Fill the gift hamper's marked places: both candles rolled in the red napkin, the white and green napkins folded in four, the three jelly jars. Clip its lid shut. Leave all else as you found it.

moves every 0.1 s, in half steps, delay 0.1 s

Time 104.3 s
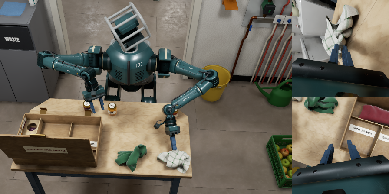C549 R448852528518591463412498452040e372813587 L551887494516563424485578561012e601831576

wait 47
L500500500500500500496
hold
L500500500500500500496
hold
hold
hold
L500500500500500500495
hold
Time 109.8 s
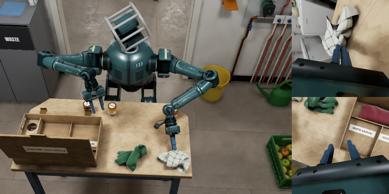C549 R448852528518591463412498452040e372813587 L551887494516563424485578561006e601831576

hold
hold
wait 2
L502476504506502506500
L501452506511504512500
L499442503512504514500
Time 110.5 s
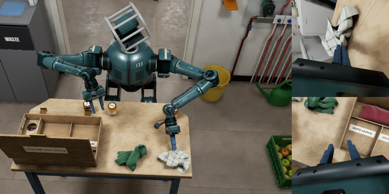C549 R448852528518591463412498452040e372813587 L551885494515564425485577562002e602830577

L498444501512504514500e507476521
L498446501512504514500
L499444503513504516500
L498442508514506518500
L493440513515510519500
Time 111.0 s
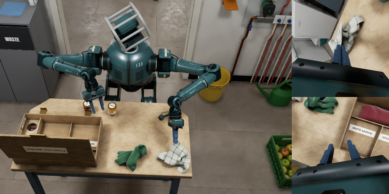C549 R448852528518591463412498452040e372813587 L551869495502574432477566571002e604825583

L490442515516512521500
L490442515516512521500
L492442515515510519500
L494440514515510519500e499486507
L495440516516512521500e498486505
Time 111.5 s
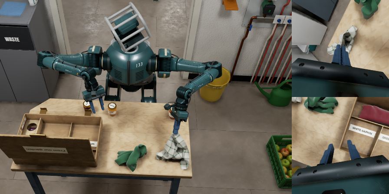C549 R448851528518591463412498452040e372813587 L549853499481581444474551582002e606823586

L494442519516512521500e496490502
L491442518516510521500
L487440518515510519500
L479440525513512520500
L471440531513514520500
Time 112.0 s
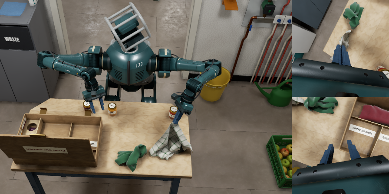C549 R448852528518591463412498452040e372813587 L547837504460582459475533591002e604820586

L470438537513514520500
L470438537513514520500e489482497
L471440538511514521500e489482497
L471440538511514521500e489484497
L470438537513514520500
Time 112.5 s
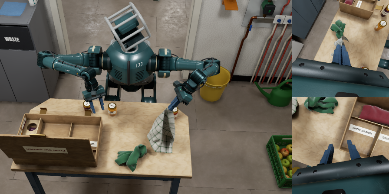C549 R448851528518591463412498452040e372813587 L539820513441576474482518597002e602816585

L468438537512514518500
L463452538508514516500
L461466537508512514500
L458476536508510511500
L456478537507508512500
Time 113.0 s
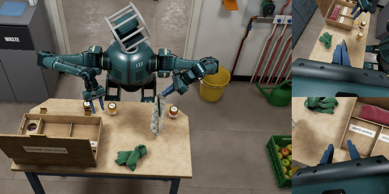C549 R448852528518591463412498452040e372813587 L529805524426566491493506600002e598813583

L458476536507510512500
L461474534506510511500e493504488
L463474533506510511500e491506482
L468476529506508511500e493512483
L480486517504506507500
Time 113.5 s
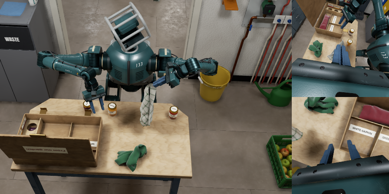C549 R448852528518591463412498452040e372813587 L519799533420560500500501600002e597814580

hold
hold
hold
hold
hold
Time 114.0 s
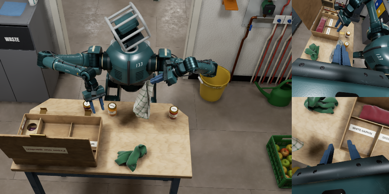C549 R448852528518591463412498452040e372813587 L516797535418557503503499600002e596815579

hold
hold
hold
hold
hold
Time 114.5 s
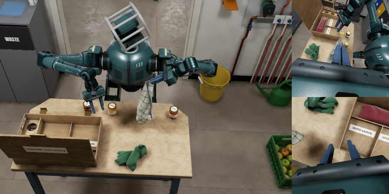C549 R448852528518591463412498452040e372813587 L516797535418557503503499600002e596815579

hold
hold
hold
hold
hold
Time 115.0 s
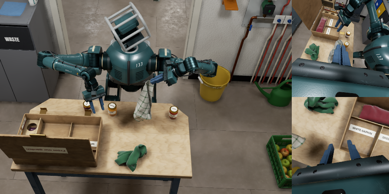C549 R448852528518591463412498452040e372813587 L516797535418557503503499600002e596815579

hold
hold
hold
hold
hold
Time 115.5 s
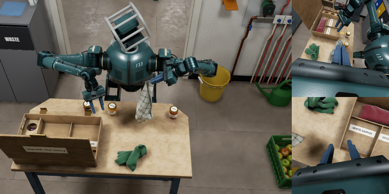C549 R448852528518591463412498452040e372813587 L516797535418557503503499600002e596815579

hold
hold
hold
hold
hold
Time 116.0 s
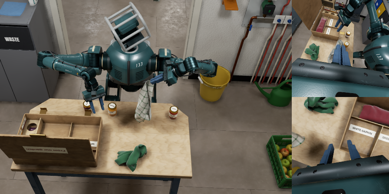C549 R448852528518591463412498452040e372813587 L516797535418557503503499600002e596815579

hold
hold
hold
hold
hold
